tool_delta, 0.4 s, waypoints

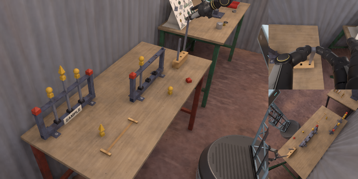R 379 630 1613, -62 61 49, 58 -5 81, 6, tips 0 -15 175, 30 96 176, 0 13 178, -30 95 176. Base. Camera 964, 0 61 79, 100 0 0

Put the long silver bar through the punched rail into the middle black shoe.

R612443419501500500494t500518492i500501499m500472486r500500500 B500500500
